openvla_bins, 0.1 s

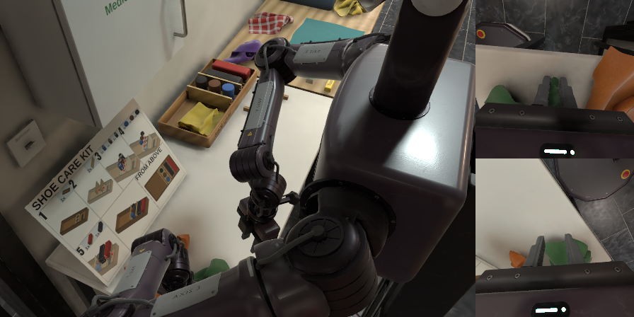R 32 209 1050, -16 68 72, 51 68 -53, 33. L -136 364 1030, 0 67 74, -91 -31 28, 15. Base. Camera 1781, 0 -67 -74

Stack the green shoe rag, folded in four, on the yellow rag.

128 128 128 128 128 128 77 128 128 128 127 127 128 24 128 128 128
